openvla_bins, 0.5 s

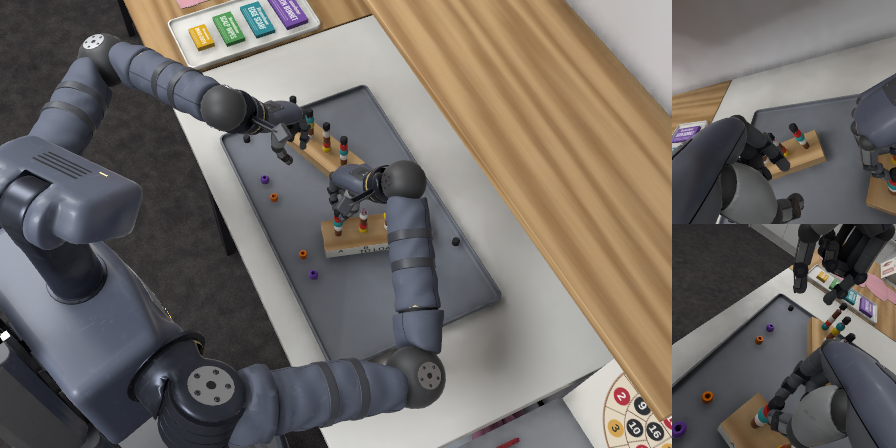R 7 -26 1400, -17 58 80, -55 -73 41, 2, tips 15 35 124, 16 59 125, 7 45 65, -10 43 57, -21 41 52. L -75 -135 1377, 16 60 79, -59 69 -41, 14, tips 15 -26 124, 15 -68 126, 7 -43 74, -10 -40 66, -22 -39 59. Camera 1301, -1 -52 -85

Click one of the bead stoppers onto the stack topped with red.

128 125 123 128 128 128 0 128 131 127 128 125 126 128 128 128 127 128 127 128 129 127 128 128 128 128 128 128 36 128 128 128 128 128 128 128 128 128 128 128 128 128 128 128
